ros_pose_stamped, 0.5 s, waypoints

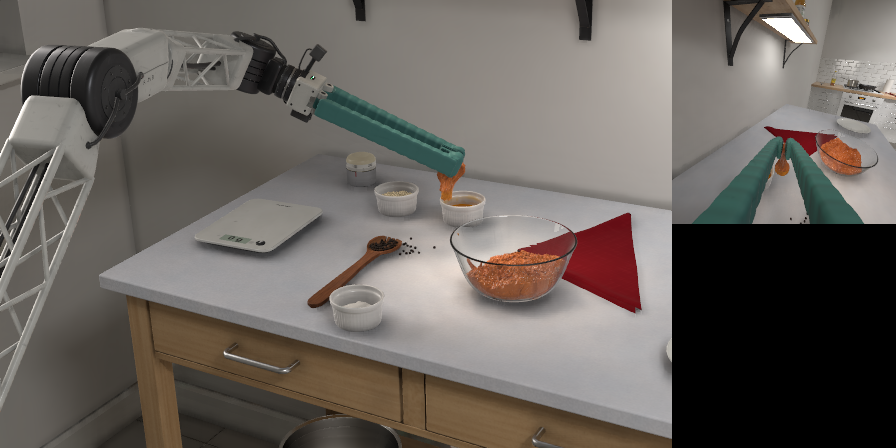R 1215 -161 147, 31 -84 -43, -94 -35 0, 5. Camera -502 -1046 830, 77 51 -38, 53 -84 -5
pose: {position: {x: 1.2155, y: -0.1611, z: 0.1474}, orientation: {x: 0.694, y: -0.484, z: 0.438, w: 0.302}}
gripper: {position: 0.0051}

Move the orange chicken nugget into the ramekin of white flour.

pose: {position: {x: 1.0169, y: -0.1770, z: 0.1487}, orientation: {x: 0.698, y: -0.491, z: 0.426, w: 0.301}}
gripper: {position: 0.0071}
